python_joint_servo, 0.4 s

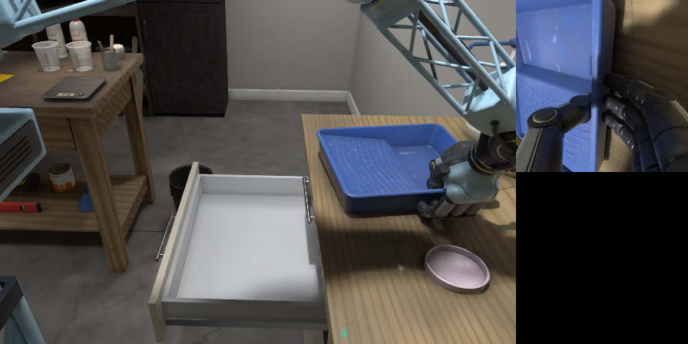R joints 77 69 -11 63 51 60 60, 318 -828 942, 53 7 -84, -83 -12 -54, 1, tips 0 -14 175, 30 10 178, 0 10 178, -30 10 178. Torso joints 660. Camera -374 -472 1443, 84 2 -54, 3 -100 1
arm.servo_j([1.349, 1.198, -0.183, 1.098, 0.886, 1.055, 1.043])
arm.gripper.move(0.001)
arm.move_thumb(0.000, -0.014, 0.175)
arm.move_index(0.030, 0.010, 0.178)
arm.move_middle(0.000, 0.010, 0.178)
arm.move_ring(-0.030, 0.010, 0.178)
torso.move(0.660)

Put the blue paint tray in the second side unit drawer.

arm.servo_j([1.349, 1.166, -0.184, 1.116, 0.883, 1.068, 1.050])
arm.gripper.move(0.000)
arm.move_thumb(0.000, 0.004, 0.167)
arm.move_index(0.030, 0.000, 0.174)
arm.move_middle(0.000, 0.000, 0.174)
arm.move_ring(-0.030, 0.000, 0.174)
